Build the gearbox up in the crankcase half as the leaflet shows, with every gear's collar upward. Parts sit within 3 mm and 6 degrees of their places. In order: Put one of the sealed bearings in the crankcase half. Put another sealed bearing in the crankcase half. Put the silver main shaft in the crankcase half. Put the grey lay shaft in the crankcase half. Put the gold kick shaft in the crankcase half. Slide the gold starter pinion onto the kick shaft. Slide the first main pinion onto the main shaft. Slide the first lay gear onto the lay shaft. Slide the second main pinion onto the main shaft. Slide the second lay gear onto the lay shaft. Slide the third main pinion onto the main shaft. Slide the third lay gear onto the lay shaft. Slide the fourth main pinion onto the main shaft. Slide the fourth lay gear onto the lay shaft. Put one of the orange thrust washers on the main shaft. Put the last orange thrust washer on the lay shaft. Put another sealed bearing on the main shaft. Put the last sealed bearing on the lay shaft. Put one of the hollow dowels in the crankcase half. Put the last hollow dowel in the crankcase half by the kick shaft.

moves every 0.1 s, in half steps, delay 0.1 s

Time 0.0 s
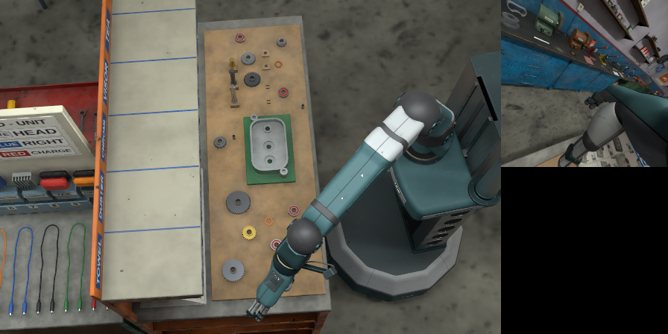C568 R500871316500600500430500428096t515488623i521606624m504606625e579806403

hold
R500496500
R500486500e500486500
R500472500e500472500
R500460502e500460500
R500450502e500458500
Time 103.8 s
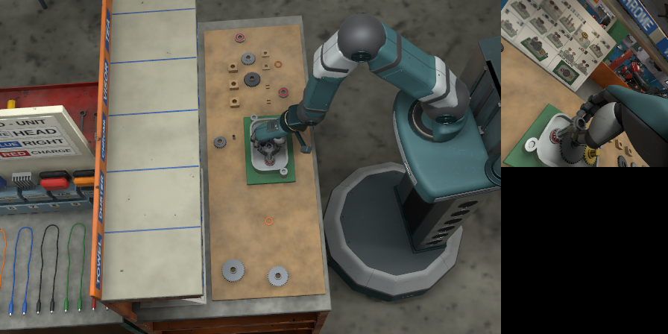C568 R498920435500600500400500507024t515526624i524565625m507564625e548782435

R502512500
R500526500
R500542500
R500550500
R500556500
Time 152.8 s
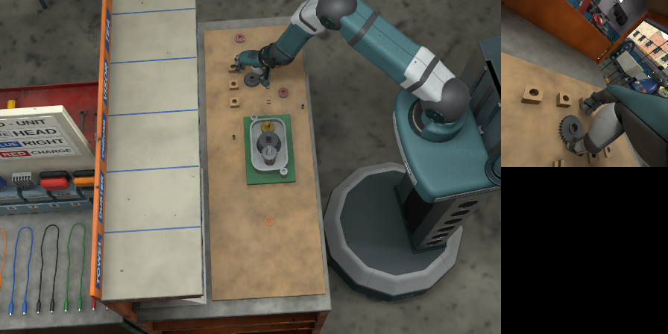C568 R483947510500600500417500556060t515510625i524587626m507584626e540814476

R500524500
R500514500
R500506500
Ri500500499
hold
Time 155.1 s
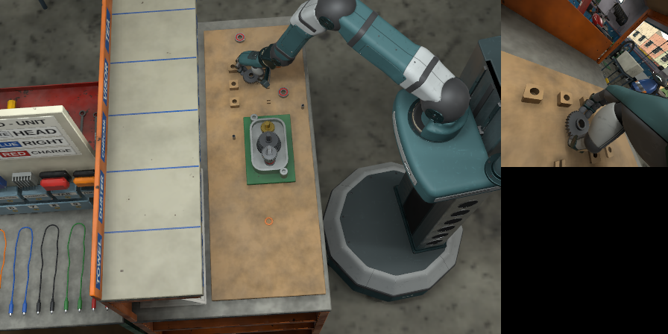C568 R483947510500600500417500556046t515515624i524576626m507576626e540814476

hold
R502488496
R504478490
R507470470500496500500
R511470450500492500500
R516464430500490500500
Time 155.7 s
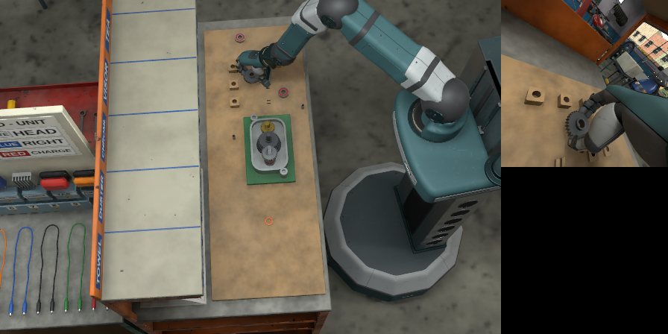C568 R484943507500600500417500555046t515515624i524576626m507576626e541810474

R520460415500488500500
R522456405500484500500
R521456401500484498500
R522454403498484498500
R522454403498482498500
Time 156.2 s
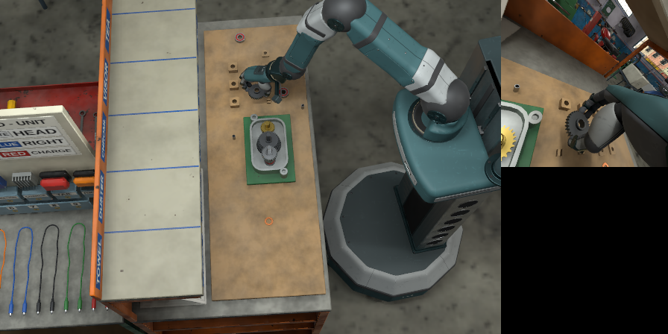C568 R489933486500600501411499545046t515515624i524576626m507576626e543797463

R521454401500480500500t502509499m499495498
R519456401500480500500
R519462401498480500500
R520468403498480498500
R518478416498482498500
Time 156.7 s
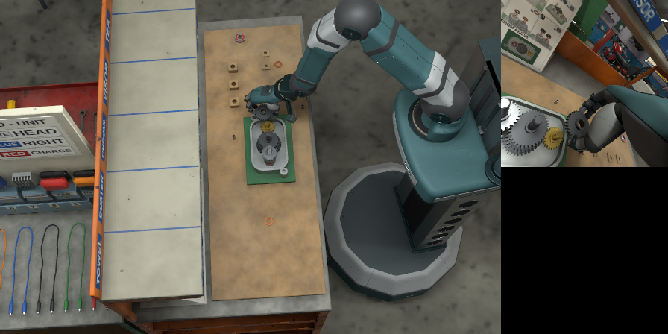C568 R494922462500600501404500529046t516515624i524576626m506575625e548785449

R514490430498484500500
R507502452498490500500
R503508472500494500500t499510499
hold
R500502494
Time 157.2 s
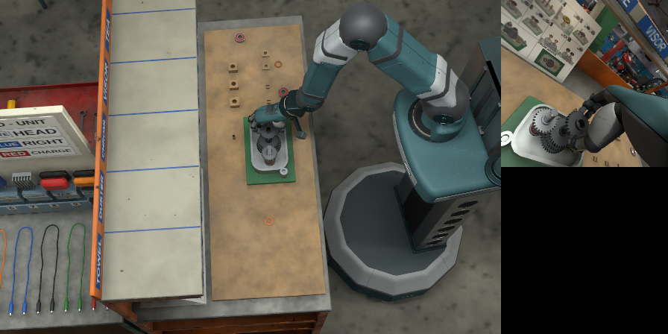C568 R497920448500600500402500518046t516515624i524576626m506575625e549782442

hold
R500500498
R500500500500500500500
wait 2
R500504500
R498510500
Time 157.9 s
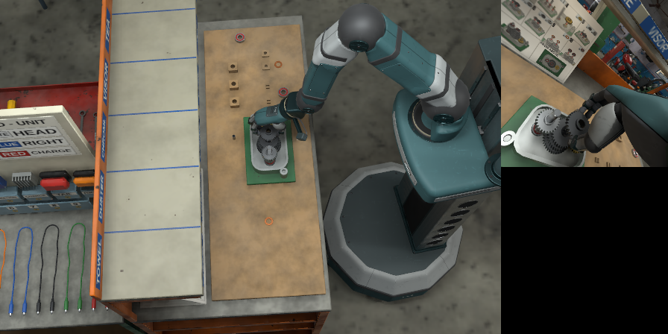C568 R497920447500600500402500518046t515515624i524576626m506576625e549782441

R498512500
R498512500
R500510500
R502510500
hold
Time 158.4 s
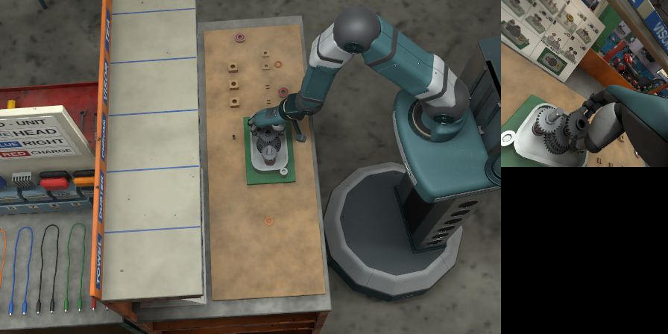C568 R497923447500600500402500518046t515515624i524576626m506576625e546785442

hold
hold
R500512500
R500526500
R500532500
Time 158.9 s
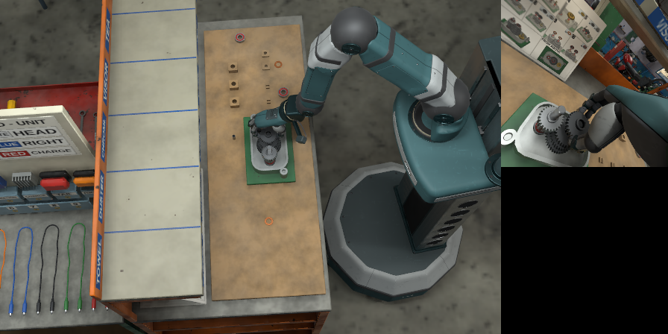C568 R497926447500600500402500518046t515515624i524576626m506576625e545786442

R500530500t500507499i500496499m501497499
R500518500t500502500i500499500m500499500
Rt500499500i500501500m500501500
Rt500497500i500504500m499503500
Rt500495500i500505500m500505500
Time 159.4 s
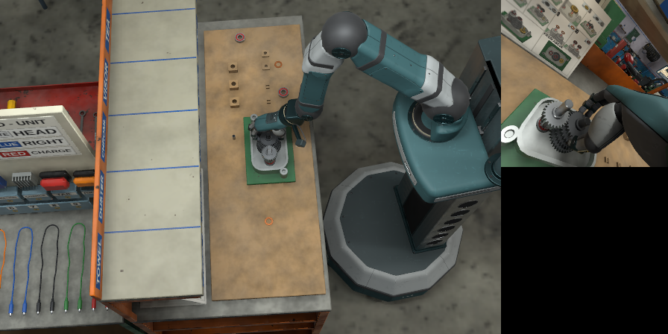C568 R497931447500600500402500518048t514514624i524577626m506577625e541791443

Rt500494500i500508500m500507500
Rt501496500i500506500
Rt501499500i500503500
hold
hold
R500482500
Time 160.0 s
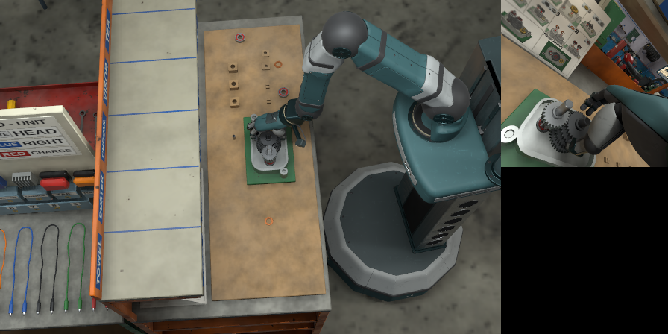C568 R497931447500600500402500518060t515509624i524584626m506584625e541791443

R500462500
R502450500
R502452500
R500470500
hold
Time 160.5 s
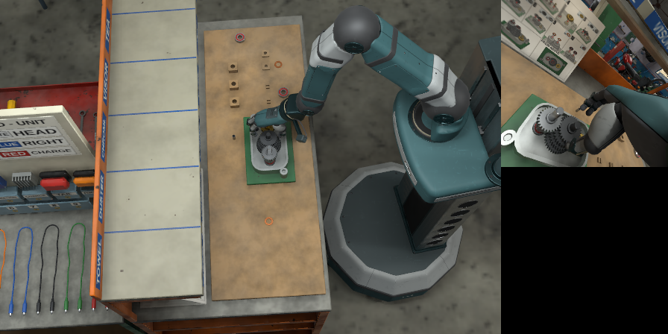C568 R497922447500600500402500518060t515509624i524584626m506584625e547784442

hold
hold
hold
Rt500498500i499503500m500495499
Rt500491501i497510501m499479490
Rt500484500i494517500m499466472
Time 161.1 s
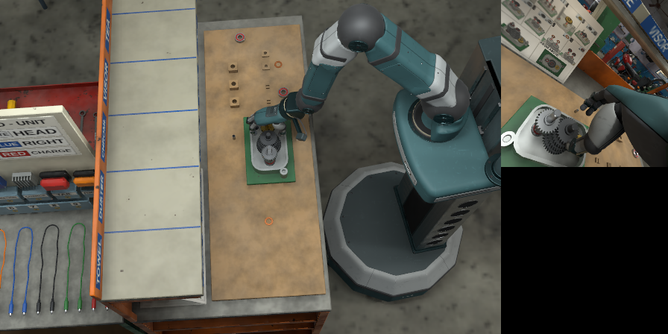C568 R497921447500600500402500518060t515509624i524585626m506583625e548783441

Rt500482498i494516498m500467457
Rt500487498i494511497m500480465
Ri498505498m501493478
Ri498504498
Rm501500495
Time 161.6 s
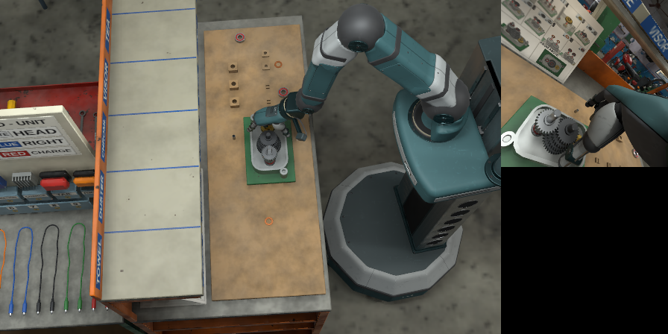C568 R497921447500600500402500518071t515488623i516604624m505544580e548783441

hold
Rm500500498
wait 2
R500492512500504500500t500506501i500498500
R503488526500508500500t500516501i500489500
R505494556500514500500t500515500
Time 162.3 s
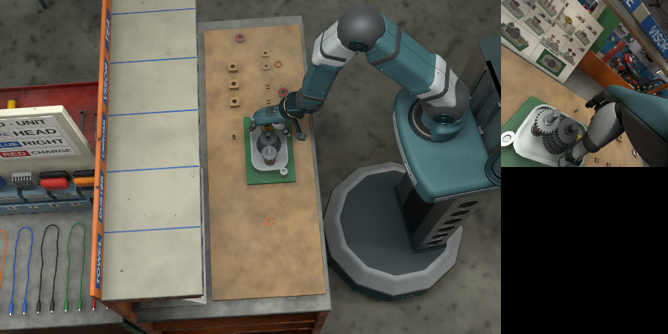C568 R497920448500600500402500518068t515489623i515600625m506544574e549782442

R508508582500520500500t500512495
R511524600500524500500t500510489i500492488
R513536606500526500500t500511484i500488482
R511540606500526500500t501510487i501490484
R511540608500524500500t501509492i501491492
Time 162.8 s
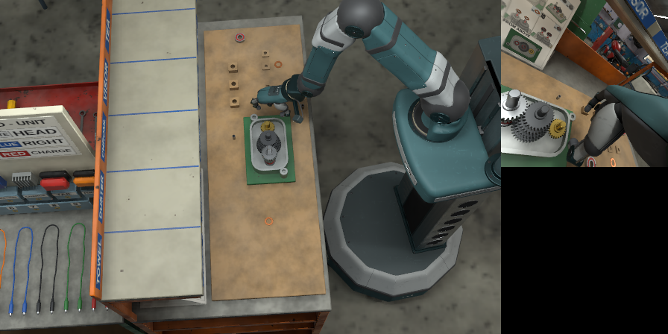C568 R499923467500600500407500535036t516511615i515581616m506544574e549785453

R513540608502524500500t500504497i500497498
R513540608502522500500t500505499i500495500
R513538608502522500500t500503499i500499499m500500499
R513538608502522500500i500498500m501500500
R515540608502522500500t500500499i500498499m500500499
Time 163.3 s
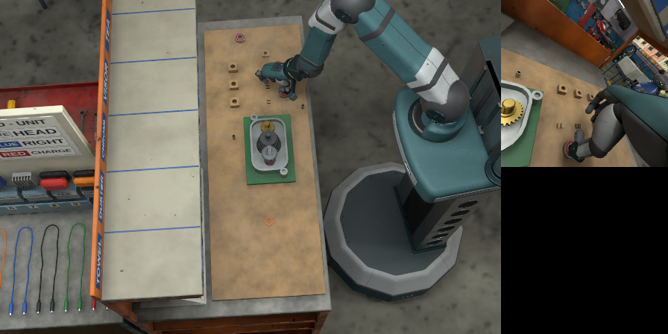C568 R502934493500600500416501554023t516521607i516573608m506544574e547796469

R515540606500520500500t501500500i500499500m500500501
R513538604502518500500t500499500i500498499m499500500
R512536596502516500500t500501500i500501500m500500501
R510534570502512500500
R507530540500508500500
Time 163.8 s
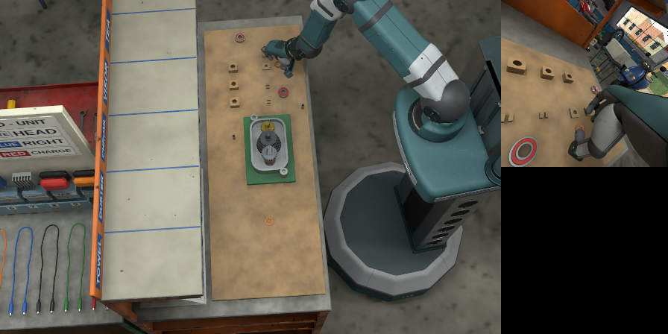C568 R505944519501600500426501568021t517521606i517571607m506543574e549807483

R504518518
hold
R502500502
Ri500499500
hold
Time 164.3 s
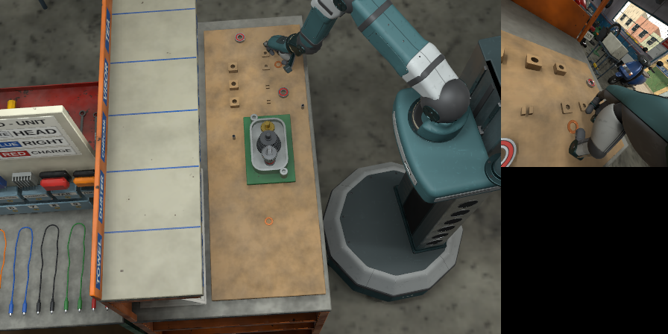C568 R506948524501600500429501570021t517522606i517573607m506544575e550812486

hold
hold
R500516500
R500532498
R500536498
R500530498
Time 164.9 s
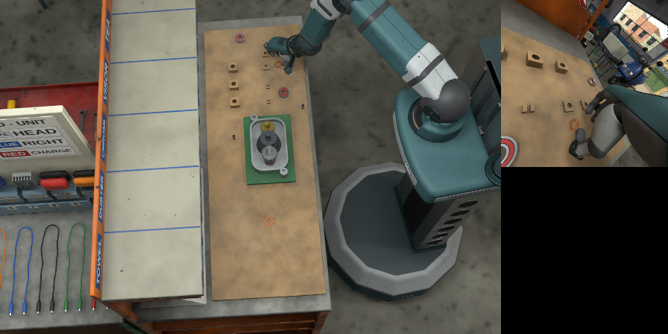C568 R506951524501600500429501570020t517522606i517572607m506544575e549815487

R500522500
R500514500
hold
hold
R500504500500500500500i500501501
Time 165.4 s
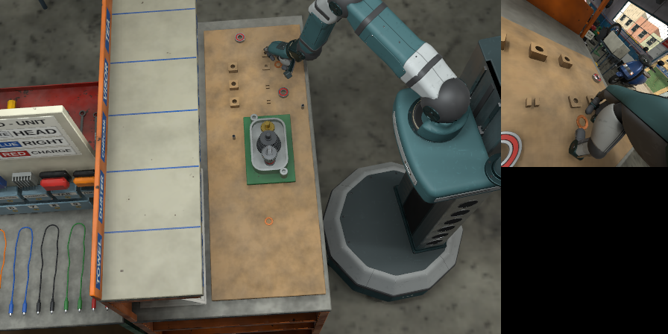C568 R506956524500600500429500570020t517522606i517571607m506544575e548819488

Rt501504501i501496501
hold
Rt501504500i501495500
Rt500503500i500495500
Ri500495500
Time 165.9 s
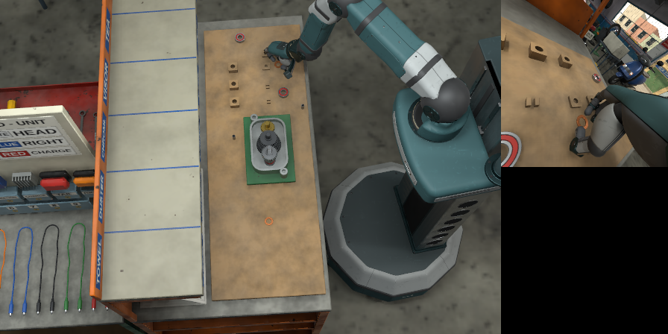C568 R506956524500600500429500570015t517526606i518567607m506544575e548819488

Rt500497500
R500500500i501496501
Rt500499500i500499500
R502498498t500504499i500498499m500500497
R502496498t500505499i500498499
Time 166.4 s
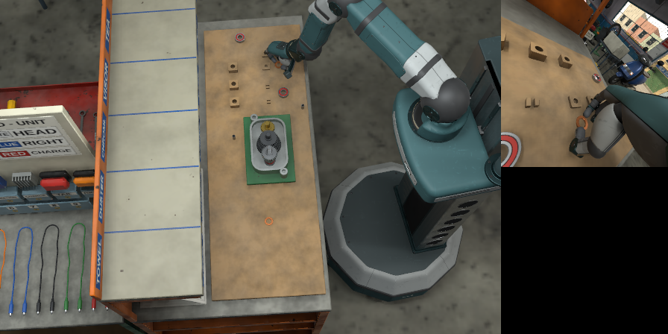C568 R506956524500600500429500570013t517525606i518562607m506544575e548819488

R500490500t500505499m500500497
R500484500t500503499i501496499m500500497
R500480500m500500497
R500480500m500500497
R500476500m500500497
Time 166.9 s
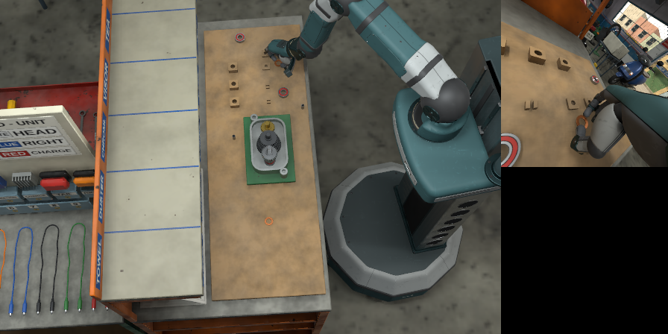C568 R506953524500600500429500570011t518528607i518564608m506544569e549816488

R500472500
R500468500m500500497
R500472500
R500478500
hold
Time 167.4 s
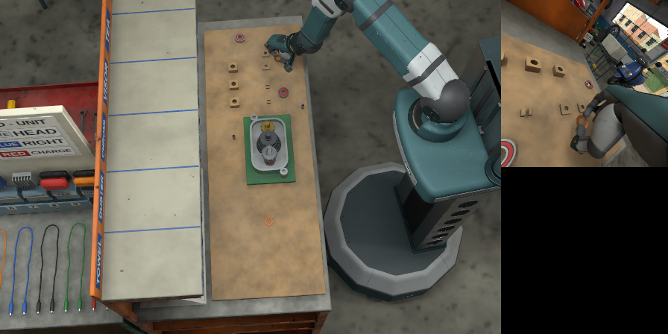C568 R506946524500600500429500570011t518528607i518564608m506544565e550810486

hold
hold
R498494484500498500500
R497486462500494500500
R494474432500488500500
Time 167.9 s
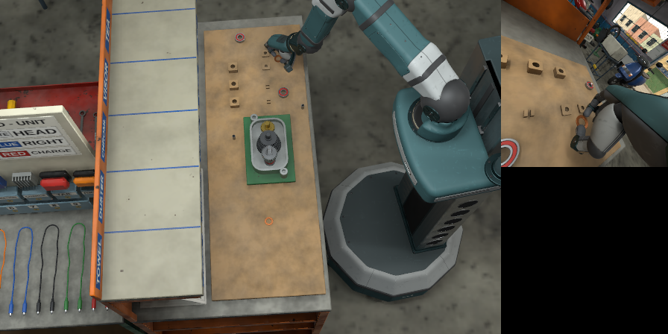C568 R506944522500600500428500569011t518528607i518564608m506544565e550809485

R494468410500484500500
R491462396500480500500
R491462390500480500500
R489462390500478500500
R489462388498478500500
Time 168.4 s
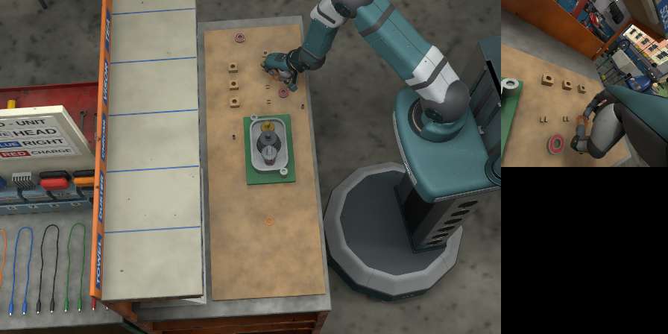C568 R504935499500600501418500557011t518528607i518564608m506544565e548798474

R489462388498476498500
R489462386498476500500
R489462388500474500500
R489460386498474500500
R489460386498472500500
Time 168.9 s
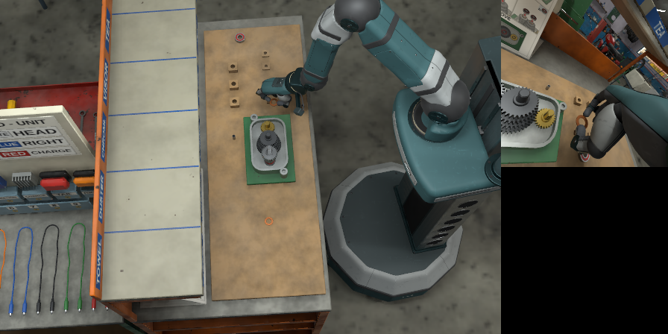C568 R501925471500600501408500538011t518528607i518564608m506544565e548788457

R489462386498472500500
R489466384498472500500
R489470386498472498500
R491484400498474500500
R492500420500480500500
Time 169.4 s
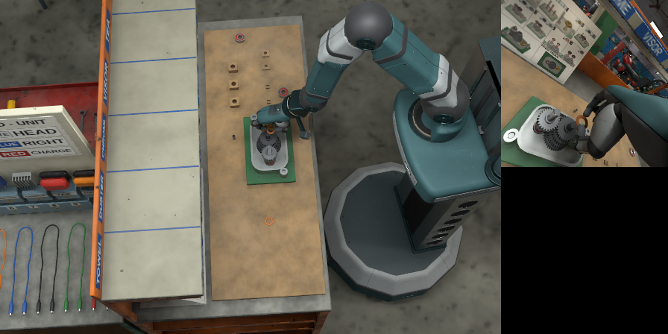C568 R499916444500600501401500515011t518528607i518564608m506544565e552780441

R495520450498488500500
R497532476
R498524490
hold
hold
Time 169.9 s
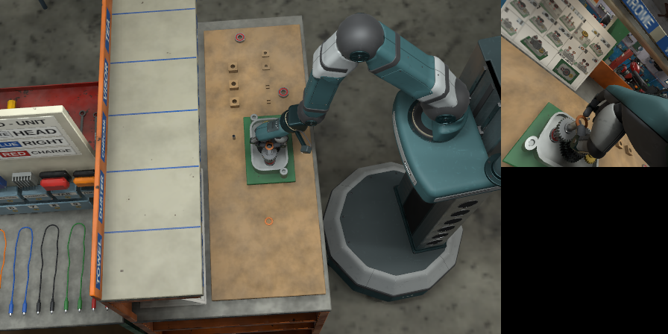C568 R498921435500600500400500508011t518528607i518564608m506544565e548783435

hold
hold
hold
hold
R500506500
R500512502
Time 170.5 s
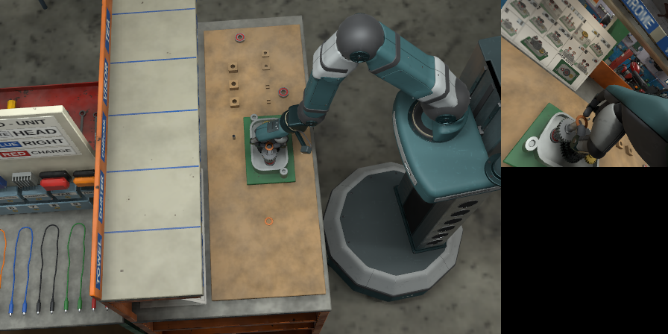C568 R498921435500600500400500508011t518528607i518564608m506544565e548783435

R500514502
R498512500
R500512500
R500510500
R500506500
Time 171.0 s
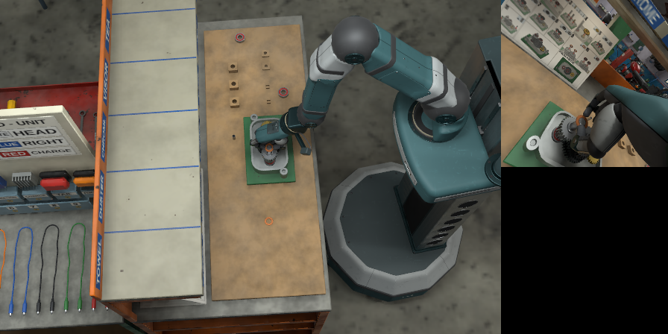C568 R498924435500600500400500508011t518528607i518564608m506544565e545785436

hold
hold
hold
R500506502492510500500
R500512502486522502500
R500518502480528503500
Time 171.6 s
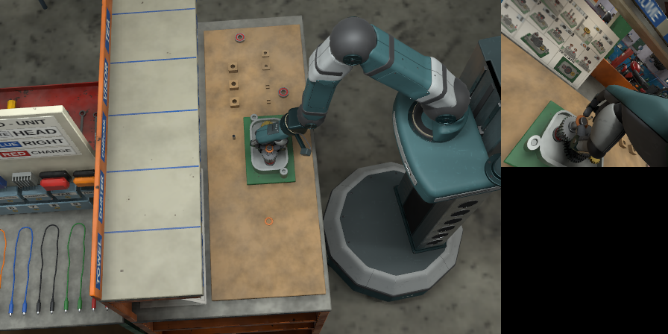C568 R498925435500600498400500510011t518528607i518564608m506544565e544786436

R502520502480528505500
R502518502482526504500
R502516502484524504500
R500514502488516504500
R500510502t499501499i500496498m500501499
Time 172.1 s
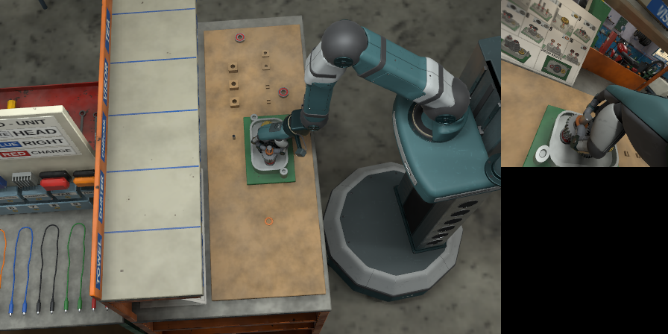C568 R498930435494598482406500533011t518528607i518564608m506544565e540791437

Ri500499499m500501500
Rt500499500i500501500m500499500
Rt500496501i500503500m500499501
Rt500494500i500506500
Ri499507499m500500504
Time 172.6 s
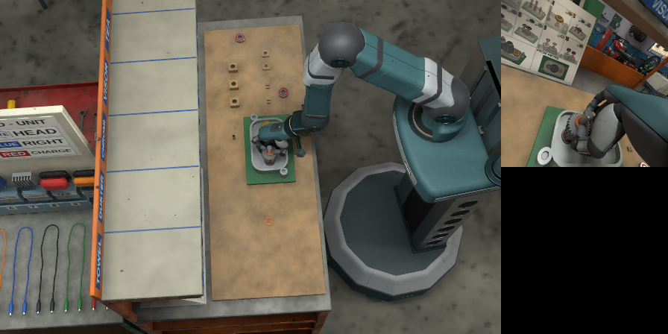C568 R498931435492598481407500536012t517527607i518565608m506543565e539793438

Rm500500506
Rm500500506
Rm500500505
hold
hold
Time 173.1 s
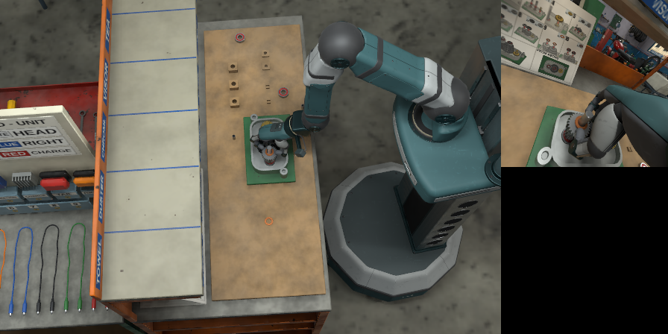C568 R498931435492598481407500536020t517522607i517572607m506543572e539793438

R500480498506492498500m500500501
R500458498512484498500
R500434496514478498500
R500424492514478496500
R499444480512478496500
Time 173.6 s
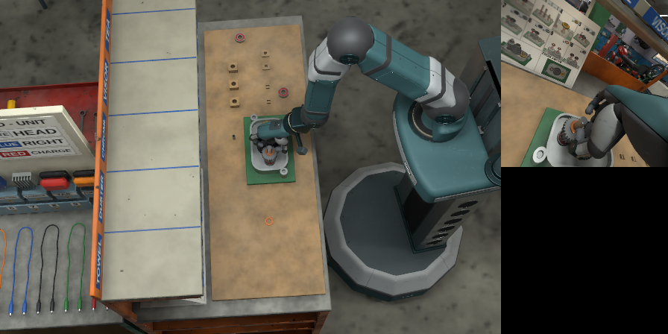C568 R498924435495599487404499527021t517522607i517572607m506543574e545786436

R499474468508480498500
R499494462506480498500
R497498458506480498500
R499510456506478500500
R501524454508478500500
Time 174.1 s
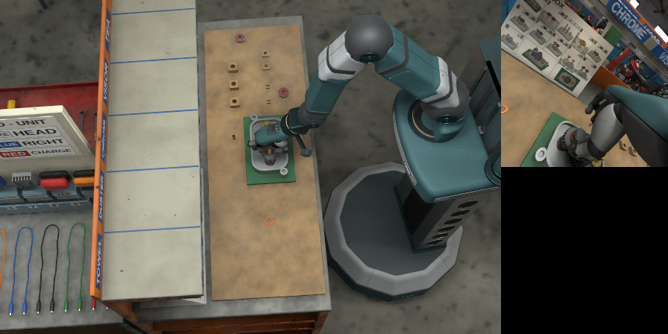C568 R498916428499600494400500509021t517522607i517572607m506543574e552779432

R499532452508478500500
R499536450506478500500
R500548436504478500500
R500562420500478500500
R500570412500478500500
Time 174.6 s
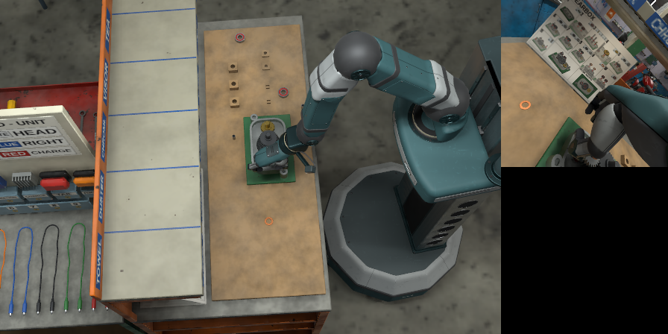C568 R497924416500600500401500489021t517522607i517572607m506543574e545786424

R500570412500480500500
R500570412498480500500
R500566416498482500500
R500556434498486500500
R503540458500490502500
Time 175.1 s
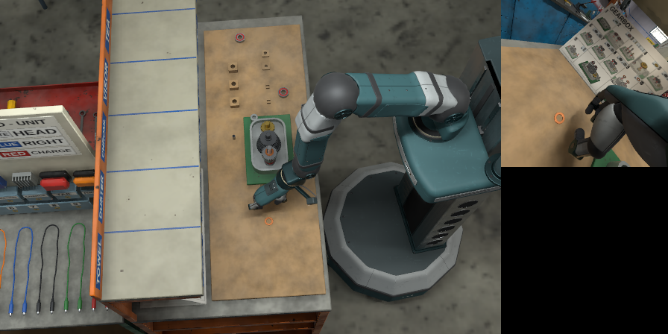C568 R497942394501600500404501471021t517522607i517572607m506543574e535802410

R503522480
hold
hold
hold
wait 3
R498516498
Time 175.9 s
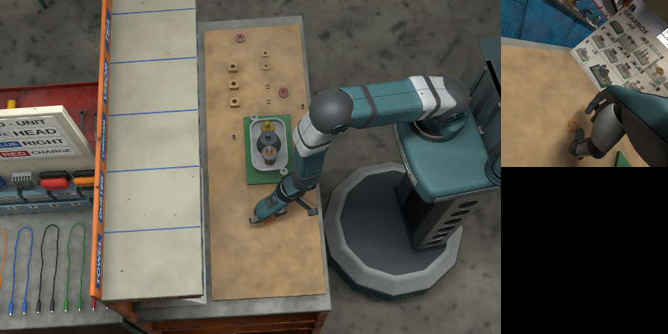C568 R497948389500600500406500467021t517522607i517572607m506543574e533808406

R498530498
R498536498
R498530500500500500500
R500522500
R500514500
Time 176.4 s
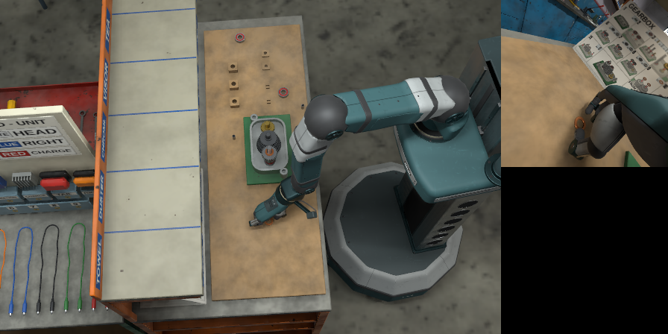C568 R496954388500600500406500467021t517522607i517572607m506543574e531814405

R500506500
hold
Rt500505500i500496501
hold
Ri500496501
